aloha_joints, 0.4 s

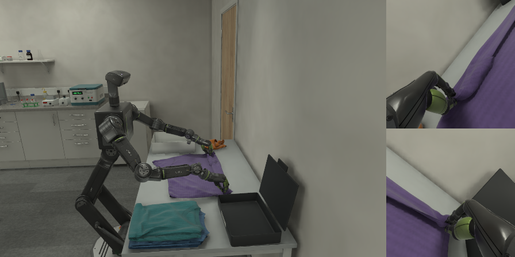R joints 38 28 -36 66 19 -33 27, 682 -270 38, 35 1 -94, 94 3 35, 0, tips 15 39 125, 22 52 126, 6 52 126, -13 47 122, -28 49 109. L joints 44 40 -54 72 41 -26 11, 651 267 42, 34 0 -94, -88 34 -32, 0, tips 15 -35 124, 22 -49 125, 8 -49 126, -12 -47 122, -28 -49 109. Torso joints 467. Base. Camera 462 -1650 852, 3 95 -30, 100 -4 -2
[0.760, 0.707, -0.945, 1.254, 0.717, -0.456, 0.195, 0.00, 0.015, -0.035, 0.124, 0.022, -0.049, 0.125, 0.008, -0.049, 0.126, -0.012, -0.047, 0.122, -0.028, -0.049, 0.109, 0.667, 0.495, -0.637, 1.144, 0.335, -0.580, 0.476, 0.00, 0.015, 0.039, 0.125, 0.022, 0.052, 0.126, 0.006, 0.052, 0.126, -0.013, 0.047, 0.122, -0.028, 0.049, 0.109, 0.467, 0.000, 0.000, 0.000]

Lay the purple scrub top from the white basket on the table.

[0.716, 0.695, -0.889, 1.279, 0.626, -0.482, 0.275, 0.00, 0.020, -0.075, 0.103, 0.018, -0.026, 0.113, 0.005, -0.037, 0.119, -0.012, -0.047, 0.122, -0.028, -0.049, 0.109, 0.640, 0.517, -0.635, 1.195, 0.345, -0.602, 0.479, 0.00, 0.020, 0.080, 0.102, 0.018, 0.026, 0.113, 0.005, 0.040, 0.119, -0.013, 0.047, 0.122, -0.028, 0.049, 0.109, 0.467, 0.000, 0.000, 0.000]
